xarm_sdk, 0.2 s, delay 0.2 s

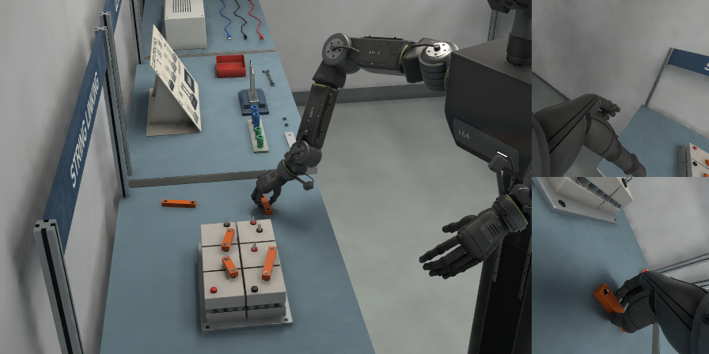R 386 -531 16, -3 -31 -95, 96 -26 5, 13, tips 13 28 104, 20 53 105, 5 53 105, -8 34 53, -18 33 48. L 507 251 396, 31 -71 -64, -89 -44 6, 81, tips 13 10 103, 18 -89 104, 3 -89 105, -11 -90 102, -24 -88 86. Base. Camera 1248 937 1112, -44 -74 -51, -86 52 -2
right.set_servo_cartesian([386.0, -531.4, 15.7, 176.7, 18.0, 73.7])
right.set_gripper_position(138)
right.move_thumb(13.2, 27.8, 103.8)
right.move_index(20.5, 53.5, 104.9)
right.move_middle(4.7, 53.5, 104.6)
right.move_ring(-7.9, 33.8, 52.8)
right.move_little(-17.6, 32.8, 48.1)
left.set_servo_cartesian([507.3, 251.1, 396.2, 174.3, -50.1, -59.1])
left.set_gripper_position(850)
left.move_thumb(12.6, 10.3, 103.3)
left.move_index(17.8, -89.0, 104.3)
left.move_middle(3.3, -89.5, 105.3)
left.move_ring(-10.6, -90.1, 102.1)
left.move_little(-23.6, -87.9, 85.7)
base.move(0.0, 0.0, 0.0)

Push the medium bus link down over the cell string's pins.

right.set_servo_cartesian([386.0, -531.3, 45.1, 176.7, 18.0, 73.7])
right.set_gripper_position(0)
right.move_thumb(14.7, 46.1, 96.4)
right.move_index(18.3, 43.4, 101.9)
right.move_middle(5.1, 43.3, 100.6)
right.move_ring(-8.3, 33.7, 49.7)
right.move_little(-17.1, 32.8, 44.8)
left.set_servo_cartesian([507.0, 251.3, 396.3, 174.3, -50.2, -59.2])
base.move(0.0, 0.1, 0.0)
